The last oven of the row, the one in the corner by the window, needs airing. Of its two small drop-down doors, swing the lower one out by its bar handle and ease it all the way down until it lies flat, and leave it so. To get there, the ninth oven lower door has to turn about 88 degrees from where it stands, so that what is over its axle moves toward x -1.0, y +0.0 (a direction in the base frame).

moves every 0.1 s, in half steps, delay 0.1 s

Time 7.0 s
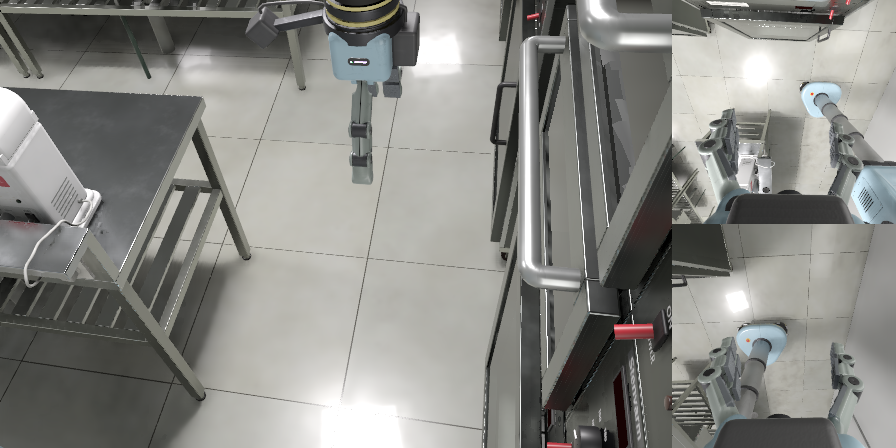C552 R491707177500600500481500402104e417676191 L499611362500600500481500402104e420544373

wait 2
L506508497496500496500
L513522493491498493500
L523536488487498489500
L532548481482496484500
L540558474476494480500
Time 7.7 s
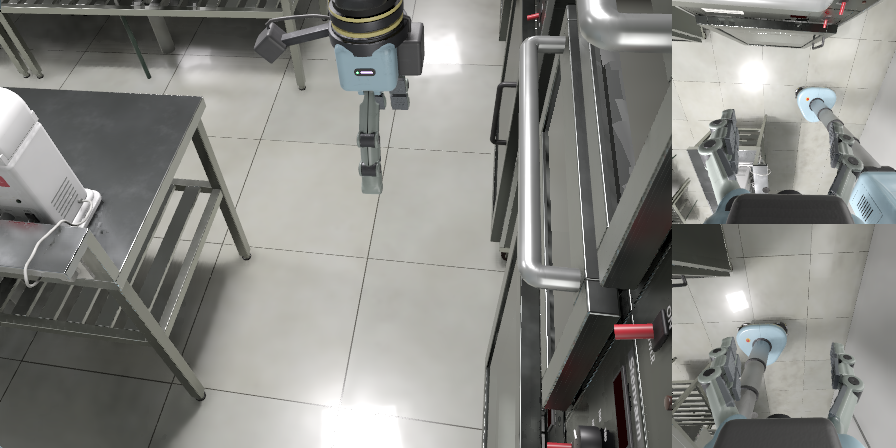C552 R491707177500600500481500402104e417676191 L504618359508599491483492402104e422549377

R498498500 L545564467469492475500
L548566461465488471500
L552566455459484470500
L553560449455480466500
L551552449452476464500
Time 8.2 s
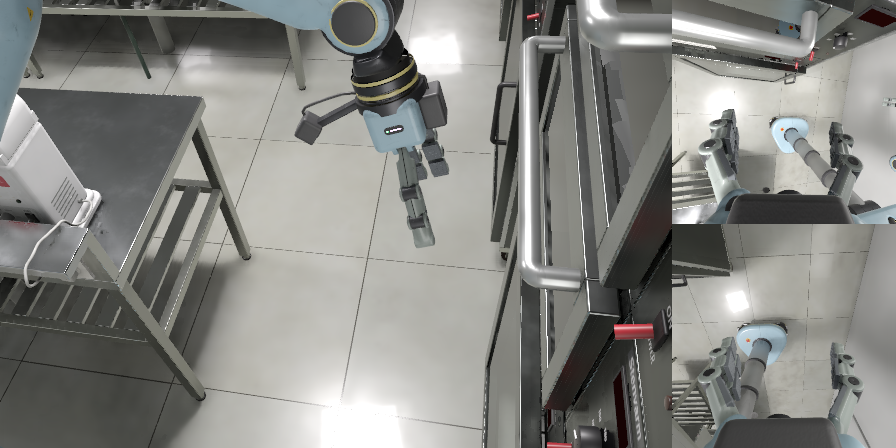C552 R491707177500600500481500402104e417676191 L516634349531588465488467406104e423565388

L547542451448472465500
L544532458444466465500
L541520466443462467500
L534510479443460469500
L525504493445456471500
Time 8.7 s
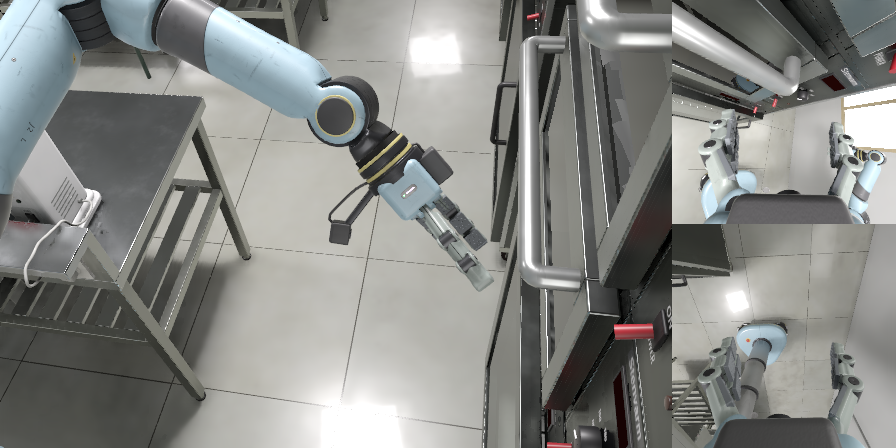C552 R491707177500600500481500402104e417676191 L528644338567550445497428431104e420591399

L517502506445454473500
L506500520448454477500
L497500530452454479500e468592505
L490500537456456482500e470580499
L484504540460460486500e470574497
